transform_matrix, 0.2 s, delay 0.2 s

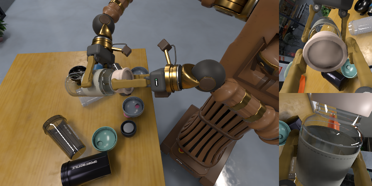R 535 -385 286, 71 59 -38, 54 -10 84, 91. L 486 -318 324, 42 -83 -37, -81 -15 -57, 74. Camera 675 -109 665, -44 -37 -82, -65 76 1
right matrix: -0.459 0.538 0.707 0.535 0.799 -0.098 0.593 -0.385 0.388 0.837 -0.385 0.286; gripper: 0.091
left matrix: -0.418 -0.808 0.416 0.486 -0.534 -0.152 -0.831 -0.318 0.735 -0.570 -0.368 0.324; gripper: 0.074

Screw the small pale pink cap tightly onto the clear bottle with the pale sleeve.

right matrix: -0.459 0.538 0.707 0.535 0.800 -0.097 0.593 -0.385 0.387 0.837 -0.385 0.286; gripper: 0.082
left matrix: -0.417 -0.807 0.417 0.490 -0.534 -0.154 -0.832 -0.327 0.735 -0.570 -0.367 0.320; gripper: 0.064
